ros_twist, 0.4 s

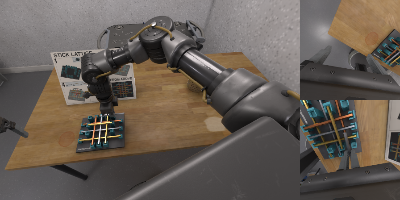R 530 -24 83, -1 0 -100, 94 -34 -1, 8. L 521 361 175, 0 0 -100, 0 -100 0, 110. Base. Head -26 52. Camera 118 -33 664, 55 -27 -79, -44 -90 0

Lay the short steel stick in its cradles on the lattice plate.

right_twist: {linear: {x: 0.074, y: 0.118, z: -0.033}, angular: {x: 0.00, y: 0.00, z: 0.00}}
right_gripper: {position: 0.000}
left_twist: {linear: {x: 0.000, y: 0.000, z: 0.000}, angular: {x: 0.00, y: 0.00, z: 0.00}}
left_gripper: {position: 0.110}
cmd_vel: {linear: {x: 0.000, y: 0.000}, angular: {z: 0.000}}
head: {pan: 0.00, tilt: 0.00}
